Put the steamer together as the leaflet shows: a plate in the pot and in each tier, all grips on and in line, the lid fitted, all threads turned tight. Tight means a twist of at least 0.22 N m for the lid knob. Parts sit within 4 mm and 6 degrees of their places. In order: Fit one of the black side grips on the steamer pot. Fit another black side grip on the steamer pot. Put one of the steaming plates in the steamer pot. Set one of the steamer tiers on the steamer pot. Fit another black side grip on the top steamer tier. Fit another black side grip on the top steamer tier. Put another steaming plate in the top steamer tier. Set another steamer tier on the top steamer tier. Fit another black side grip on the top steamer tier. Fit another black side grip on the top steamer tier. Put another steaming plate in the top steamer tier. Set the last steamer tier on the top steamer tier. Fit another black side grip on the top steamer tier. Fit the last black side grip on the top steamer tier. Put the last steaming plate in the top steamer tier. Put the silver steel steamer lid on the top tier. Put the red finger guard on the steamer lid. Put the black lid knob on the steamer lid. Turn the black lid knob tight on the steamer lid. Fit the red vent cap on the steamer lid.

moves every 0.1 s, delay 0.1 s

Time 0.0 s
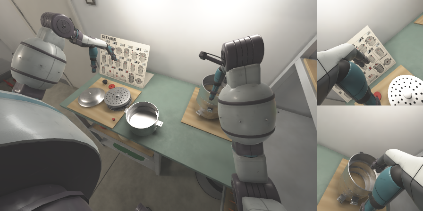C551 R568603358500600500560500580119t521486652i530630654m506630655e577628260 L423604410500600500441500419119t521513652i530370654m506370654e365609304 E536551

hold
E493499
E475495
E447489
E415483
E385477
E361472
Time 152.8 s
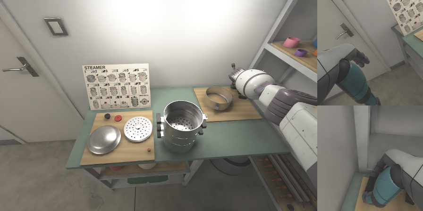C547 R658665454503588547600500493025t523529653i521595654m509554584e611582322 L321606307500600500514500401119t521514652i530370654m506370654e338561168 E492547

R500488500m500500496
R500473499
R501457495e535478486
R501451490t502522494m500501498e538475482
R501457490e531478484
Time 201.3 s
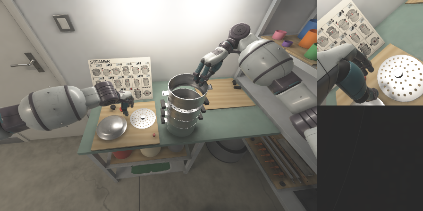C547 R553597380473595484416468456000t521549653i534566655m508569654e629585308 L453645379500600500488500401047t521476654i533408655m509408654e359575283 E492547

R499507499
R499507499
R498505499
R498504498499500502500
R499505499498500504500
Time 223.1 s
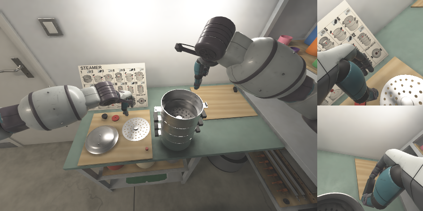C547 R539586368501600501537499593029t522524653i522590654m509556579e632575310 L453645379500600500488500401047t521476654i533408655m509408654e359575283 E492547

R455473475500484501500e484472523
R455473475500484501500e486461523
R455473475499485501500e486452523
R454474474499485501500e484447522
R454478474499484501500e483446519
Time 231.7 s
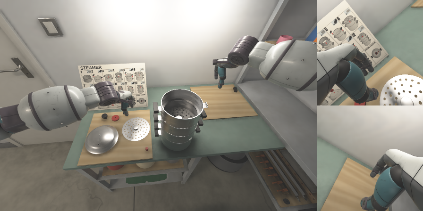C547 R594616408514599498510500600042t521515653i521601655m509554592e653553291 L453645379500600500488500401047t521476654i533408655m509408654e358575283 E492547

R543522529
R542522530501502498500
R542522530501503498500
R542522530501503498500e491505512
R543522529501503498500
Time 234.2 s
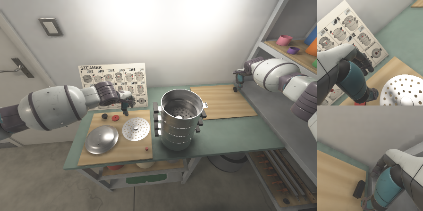C547 R655657449522597495522500598042t521515653i521601655m509554592e623573318 L453645379500600500488500401047t521476654i533408655m509408654e359575283 E492547

R499519500
R500517500
R500510500
R500503500
hold
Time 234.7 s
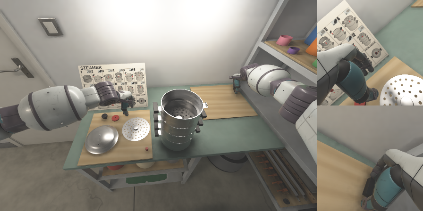C547 R654664449522597495522500598042t521515653i521601655m509554592e620576319 L453645379500600500488500401047t521476654i533408655m509408654e359575283 E492547

Rt500502500i500498500
Rt500505500i500495500
hold
Rt500505500i500495500
Rt500504500i500495500
Ri501495500
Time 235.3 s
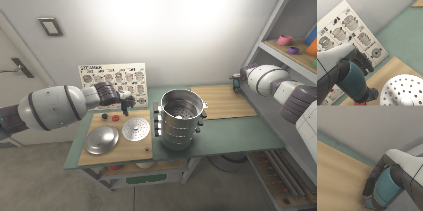C547 R654664449522597495522500598035t521520653i521596655m509554592e620576319 L453645379500600500488500401047t521476654i533408655m509408654e359575283 E492547

Rt501503500i501494500
Rt501504500i501494500
Ri501494500
Ri500495499
Rt501513498i502486497m500500497
Rt501522496i503478495m500499496
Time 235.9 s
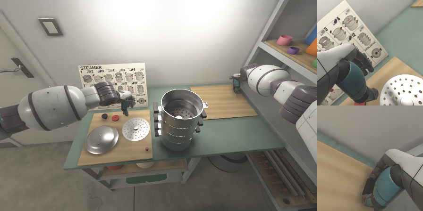C547 R654664449522597495522500598029t521523653i522591654m509554592e620576319 L453645379500600500488500401047t521476654i533408655m509408654e359575283 E492547

Rt502524495i503478495m500500496
Rt502525495i503477495m500500496
Rm500500496
Rm500500496
Rm500500496
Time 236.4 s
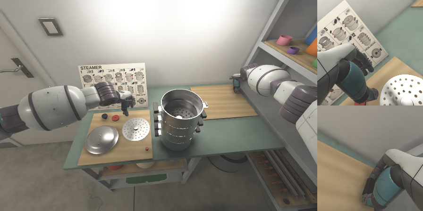C547 R654664449522597495522500598027t521524653i522590654m509554585e620576319 L453645379500600500488500401047t521476654i533408655m509408654e359575283 E492547

R500499500
R500489500m500500496
R499476500e515483494
R498461495
R496455490m500502499
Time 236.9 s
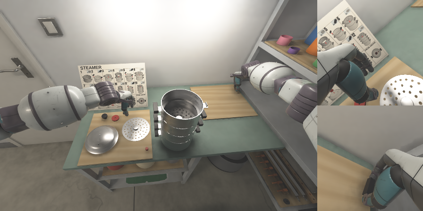C547 R654656449522597496522500598027t521524653i522590654m509554580e626571316 L453645379500600500488500401047t521476654i533408655m509408654e359575283 E492547

R495461489
R495472492
R497486496
hold
hold
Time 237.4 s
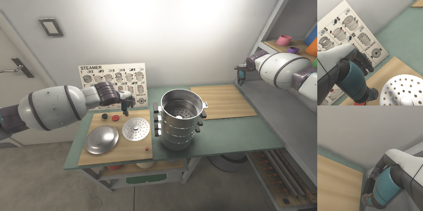C547 R652644445522597496522500598028t521524653i522590654m509556579e635565311 L453645379500600500488500401047t521476654i533408655m509408654e359575283 E492547

hold
B499501500
B492504498
B480511495
B466519492
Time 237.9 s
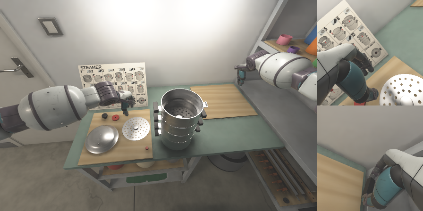C547 R652645445522597495522501598028t521524653i522590654m509556579e634564309 L453646378500600499488499401047t521476654i533408655m509408654e358574281 E492547

R499493495 B455526490
B450529489
B452528490
B459524491
B470517493
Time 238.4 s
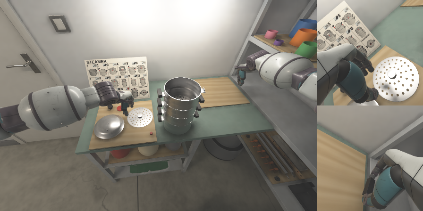C547 R652642446522597496522499598028t521524653i522590654m509556579e635565313 L453645380500600501488501401047t521476654i533408655m509408654e359575285 E492547

B485509496
hold
hold
hold
hold
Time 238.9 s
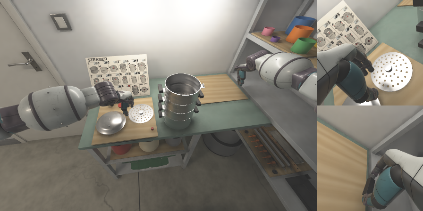C547 R652644445522597495522500598028t521524653i522590654m509556579e634565310 L453645379500600500488500401047t521476654i533408655m509408654e358575282 E492547

hold
hold
hold
hold
hold
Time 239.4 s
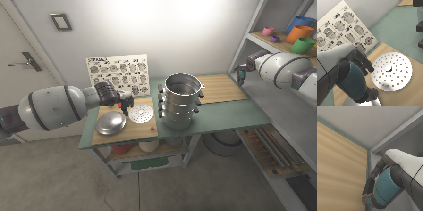C547 R652643445522597495522500598028t521524653i522590654m509556579e634565311 L453645379500600500488500401047t521476654i533408655m509408654e359575283 E492547

hold
R489493492500499500500
R477486485500497500500
R467479478500496500500
R461475474500495500500
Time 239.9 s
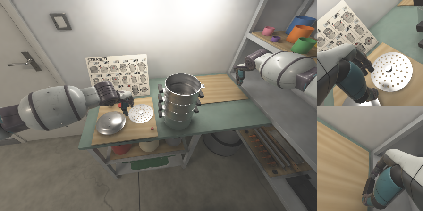C547 R644639441522597496519499598028t521524653i522590654m509556579e641562305 L453645379500600500488500401047t521476654i533408655m509408654e359575283 E492547

R456473471500495500500
R455473471499495501500e518485482
R455473471499495501500
R456473472499495501500
R456474471499495501500
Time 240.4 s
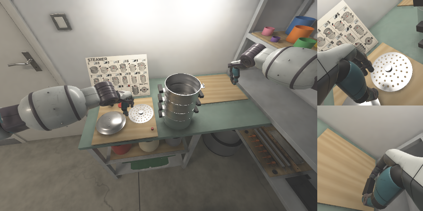C547 R622625426523597499510498600028t521524653i522590654m509556579e650556295 L453645379500600500488500401047t521476654i533408655m509408654e359575283 E492547

R456473471498495501500
R456472471499495500500e506489493
R455472472499495500500
R456473472499495501500
R456474471498495501500
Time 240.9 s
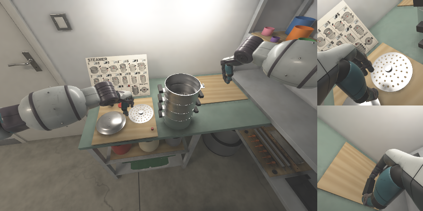C547 R597611410523597501500499600028t521524653i522590654m509556579e653552291 L453646379500600500488500401047t521476654i533408655m509408654e359575283 E492547

R456473472499495500500
R455473472499494500500e498493504
R455473471499494500500e497491506
R455472471499495501500e495491508
R454475471499495500500e493494511
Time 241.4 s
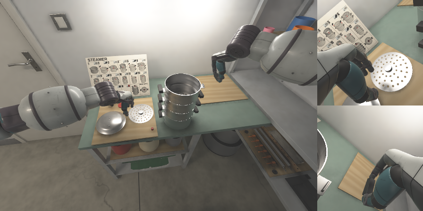C547 R577599397523597503491499600028t521524653i522590654m509556579e653549292 L453645379500600500488500401047t521476654i533408655m509408654e359575283 E492547

R456478473499495500500e491495513
R465490478499496500500e493498511
R476498485
R488504492499499500500
hold
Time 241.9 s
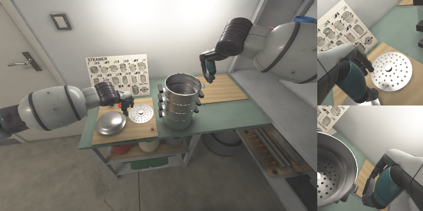C547 R561593387523597504486499599028t521524653i522590654m509556579e650548297 L453645379500600500488500401047t521476654i533408655m509408654e359575283 E492547

R500500500
hold
R499500499
R494505495
R489510492500501501500
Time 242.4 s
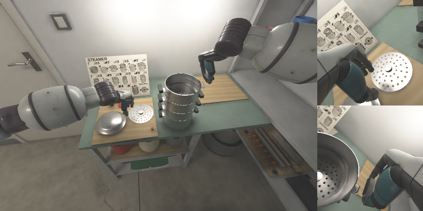C547 R560594387522597504486500599028t521524653i522590654m509556579e650548297 L453645379500600500488500401047t521476654i533408655m509408654e359575283 E492547

R491512494
R497510498500501500500
R500509500
R500509500
hold
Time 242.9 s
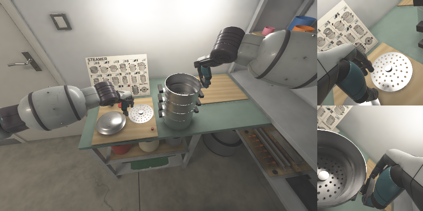C547 R558600385522597503487500599028t521524653i522590654m509556579e649550298 L453645379500600500488500401047t521476654i533408655m509408654e358575283 E492547

hold
hold
R500503500
R500505500
R500507500
R500506500
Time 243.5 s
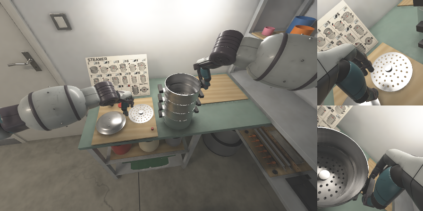C547 R558601385522597503487500599028t521524653i522590654m509556579e649551298 L453645379500600500488500401047t521476654i533408655m509408654e359575283 E492547

hold
R500504500
hold
Rt504525495
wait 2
R500502500
R500500500t502519497i502483497
Rt501506499i501494499
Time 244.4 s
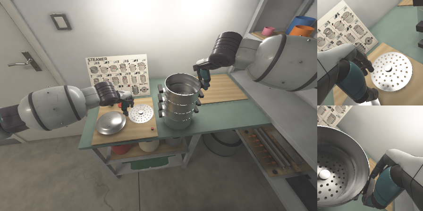C547 R558602385522597503487500599029t521524653i522590655m509556579e649551298 L453645379500600500488500401047t521476654i533408655m509408654e359575283 E492547

Rt500499500i500500499
Ri500501500
hold
Rt500499500i500501500
Rt500497500i500502500
Rt501494500i500506500m500499504
Rt501494500i500507500m500500507
Rt501497500i500505500m500500507
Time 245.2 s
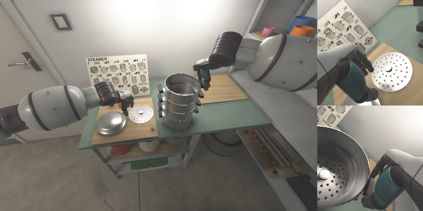C547 R558602385522597503487500599037t521518653i522597655m509555581e649551298 L453645379500600500488500401047t521476654i533408655m509408654e359575283 E492547

Rt500499500i500502500m500500507
Rm500499506
Rm500499505
hold
hold
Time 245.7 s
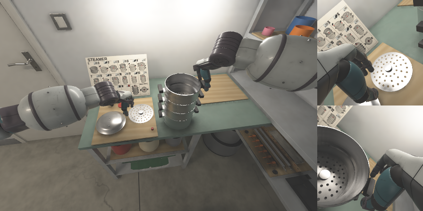C547 R558602385522597503487500599041t521516653i522600654m509554592e649551298 L453645379500600500488500401047t521476654i533408655m509408654e359575283 E492547

R500487500 L510502508
R501474500 L521505516
R505469502504499501500e506488493 L533509524
R512476504509499503500e514490482 L536513527
R518488505514499505500 L530516522
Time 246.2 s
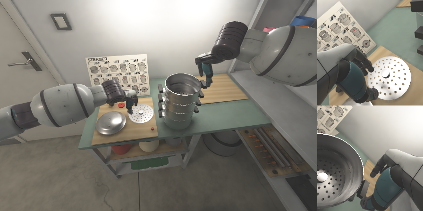C547 R560592386520597509486494599041t521516653i522600654m509554592e651548295 L465648388500600500488500401048t521476654i533408655m509408654e369578293 E492547

R522499506517498506500 L518517512
R522506505518498506500 L506510505
R521509505519498506500 L501503501
R521512505519497506500
R521514506519497507500 L500501500
